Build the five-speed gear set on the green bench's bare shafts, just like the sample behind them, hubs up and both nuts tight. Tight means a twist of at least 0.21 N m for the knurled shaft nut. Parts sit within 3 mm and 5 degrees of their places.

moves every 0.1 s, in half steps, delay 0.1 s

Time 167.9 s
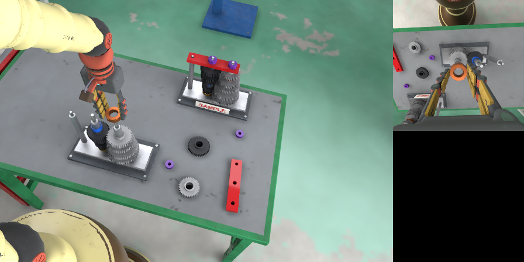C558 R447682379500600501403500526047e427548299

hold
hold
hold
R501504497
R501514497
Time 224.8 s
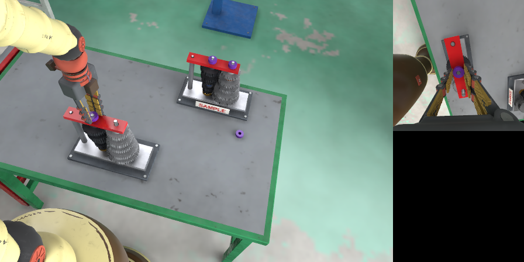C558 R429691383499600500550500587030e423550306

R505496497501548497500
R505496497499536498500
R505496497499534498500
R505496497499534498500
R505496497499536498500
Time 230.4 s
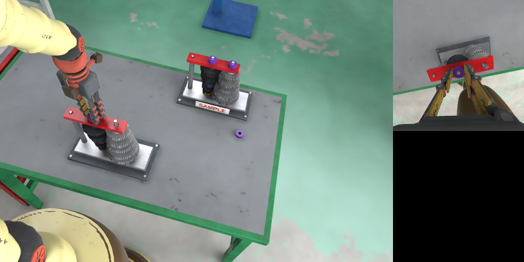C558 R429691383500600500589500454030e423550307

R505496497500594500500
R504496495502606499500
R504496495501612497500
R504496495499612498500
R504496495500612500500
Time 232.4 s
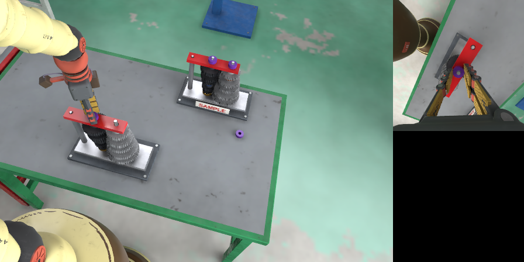C558 R429691383499600500484500599030e423550307

R503496498499540498500
R505496497500538500500
R505496497500538500500
R505496497501544497500
R505496497501570497500
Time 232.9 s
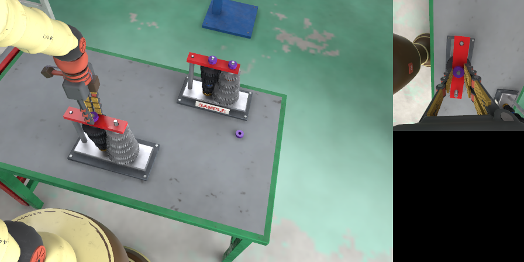C558 R429691383500600500521500598030e423550307

R505496497499596498500
R505496497500608500500
R505496497502610499500
R505496497501600497500
R505496497499584498515
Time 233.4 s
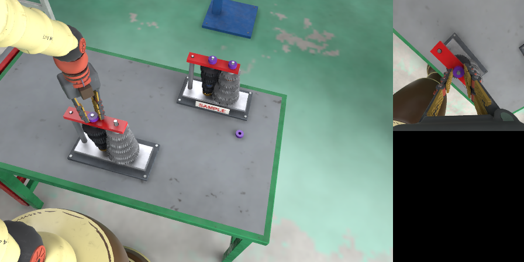C558 R429691383499600500591501541030e423550307

R505496497499552498513
R505496497501520497500
R505496497501506497500
hold
R499498498500502500500
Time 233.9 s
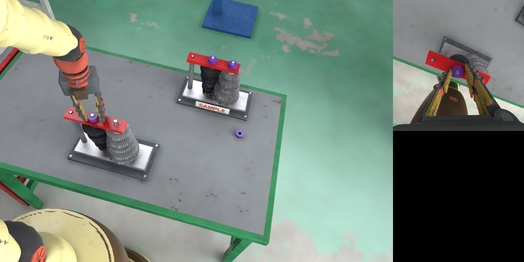C558 R430691382500600500598500519043e423550307

R499498498
R501496497500502500500
hold
hold
hold
R501498497500464500500
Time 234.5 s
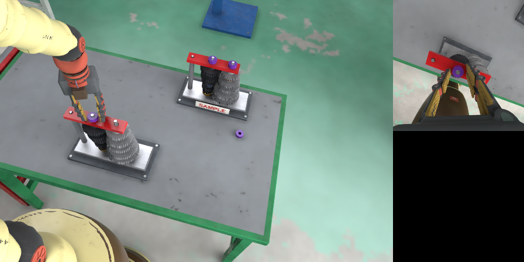C558 R429691382500600500598500518043e423550307

R501498497500428500500
R501498497500408500500
R502496499499396503500
R503496498499392503500
R502496496500390500500
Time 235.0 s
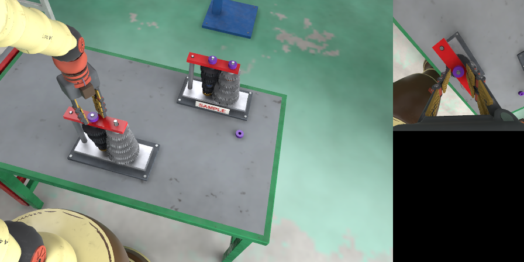C558 R429691383500600500567500574043e423550307

R501498497500390500500
R501498497500390500500
R501498497498390501500
R502496496498392501500
R503496498501392502500
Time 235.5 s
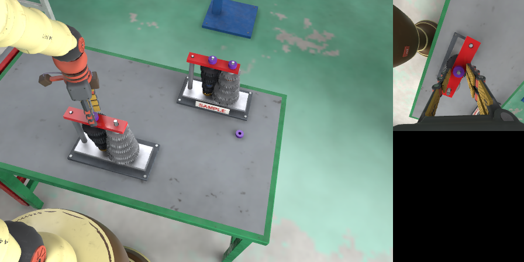C558 R429691382500600500469500595043e423550307

R502496499501390502500
R501496497500390500500
R501498497500390500500
R501498497498390501500
R502498496498392501500
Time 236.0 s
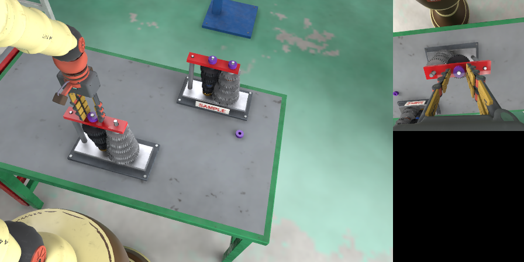C558 R429691383500600500402500522043e423550307

R503496498500392500500
R503496498501390502500
R501496497501390502500
R501496497500390500500
R501498497500390500500
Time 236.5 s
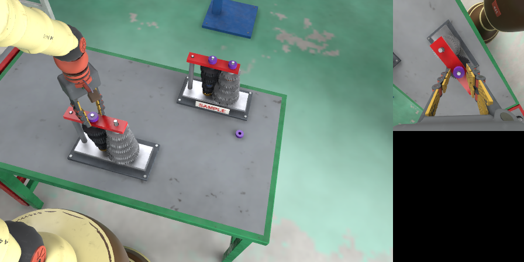C558 R429691383500600500432500427043e423550307

R501498497500390500500
R502496499500392500500
R502496499500392500500
R502498496499390503500
R502498496499392503460
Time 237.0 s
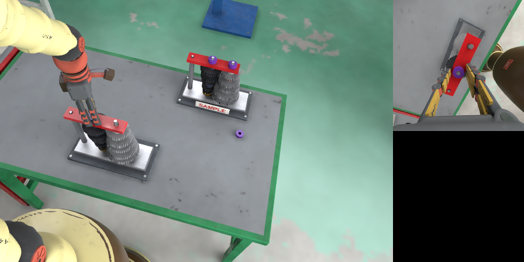C558 R429691383500600500539500408043e423550307

R501496497500402500460
R501496497500418500460
R501496497500452500500
R502496499501484502460
hold
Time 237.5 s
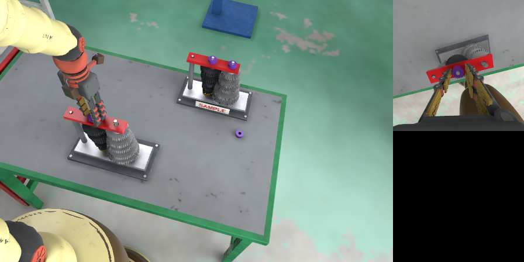C558 R429691382500600500589500454035e423550307

hold
hold
hold
hold
R504496495500536500500
R504496495500572500500
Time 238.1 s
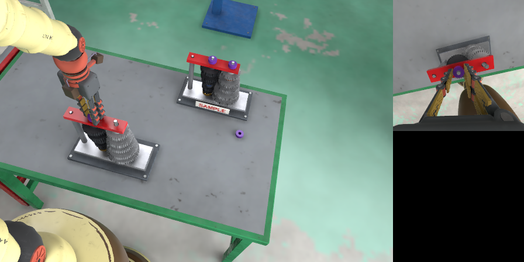C558 R429691383500600500588500452030e423550307

R504496495501594497500
R504496495501606497500
R504496495500612500500
R504496495500612500500
R504496495499612498500
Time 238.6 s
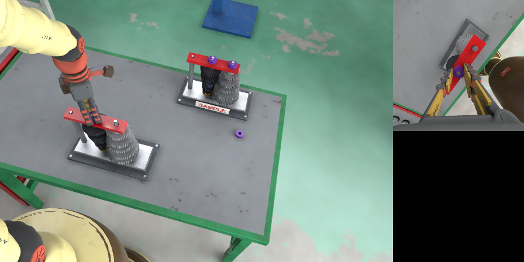C558 R429691383500600500514500401030e423550307

R504496495499612498500
R504496495500612500500
R504496495500612500500
R502496496499612498500
R502496496499612498500
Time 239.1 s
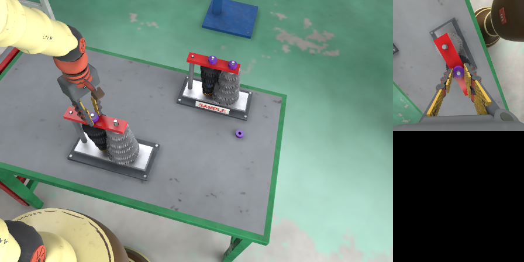C558 R429691383500600500422500438030e423550307

R502496496500612500500
R502496496502612499500
R503496498501612497500
R503496498499610498500
R503496498500610500500
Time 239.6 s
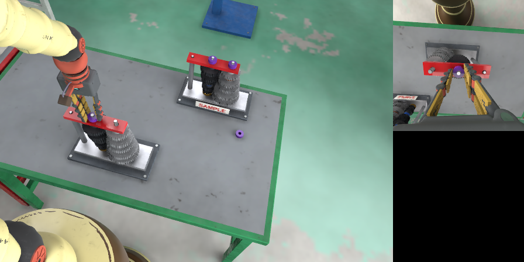C558 R429692383500600500404500526030e423550307

R503496498502612499500
R503496498501612497500
R503496498501612497500
R503496498502612499500
R505496497502610499500
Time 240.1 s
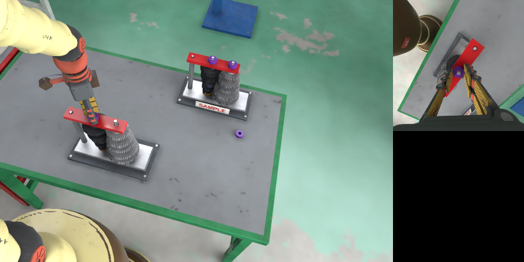C558 R429692383500600500484500599030e423550307

R505496497502610499500
R505496497501612497500
R505496497501612497500
R505496497502610499500
R505496497502600499500
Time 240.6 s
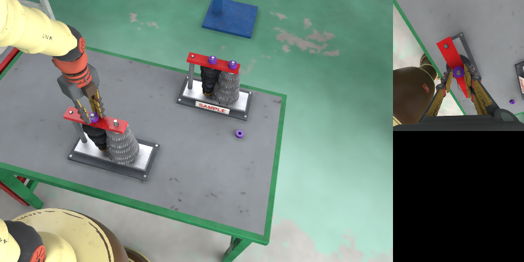C558 R429692383500600500570500571030e423550307

R505496497499584498514
R505496497499550498513
R505496497499520498500
hold
R501498497
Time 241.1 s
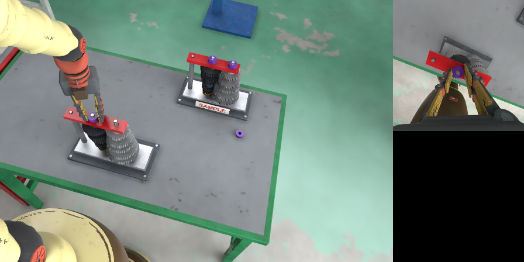C558 R430692383500600500598500518040e423550307

R499498498502502499500
hold
hold
hold
hold
